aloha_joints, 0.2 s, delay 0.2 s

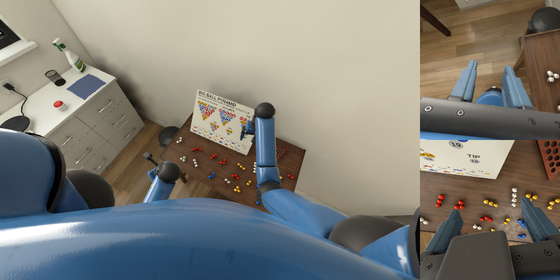R joints -9 16 98 0 -114 9, 513 -149 213, 0 0 -100, 0 -100 0, 94. L joints -15 -33 135 -37 -98 -124, 268 304 208, 19 57 -80, 77 -59 -25, 40. Torso joints 817. Base. Head 9 62. Camera 94 10 924, 47 7 -88, 15 -99 0
[-0.262, -0.576, 2.356, -0.652, -1.706, -2.162, 0.43, -0.153, 0.272, 1.716, 0.000, -1.988, 0.153, 1.00, 0.817, 0.000, 0.000, 0.000, 0.150, 1.078]

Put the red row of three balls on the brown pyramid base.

[-0.262, -0.576, 2.367, -0.653, -1.715, -2.169, 0.43, -0.153, 0.274, 1.724, 0.000, -1.997, 0.153, 1.00, 0.796, 0.000, 0.000, 0.000, 0.151, 1.078]
